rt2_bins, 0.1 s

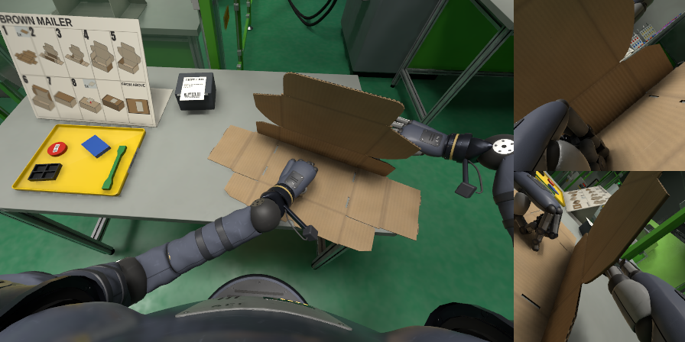R 514 -315 873, 37 28 -89, 35 84 41, 27, tips 54 104 74, 27 143 97, 4 150 107, -17 145 97, -40 123 85. L 455 -125 810, 50 -34 -80, -66 45 -60, 0, tips 21 -44 80, 17 -51 125, 6 -44 74, -10 -40 66, -22 -39 60. Camera 117 5 1374, 53 3 -85, 6 -100 0

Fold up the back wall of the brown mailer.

0 122 130 126 128 128 128 180 128 128 129 128 128 128 128 128 128 128 128 128 128 128 128 128 128 128 128 128 128 255 128 128 128 128 128 128 128 128 128 128 128 128 128 128 128
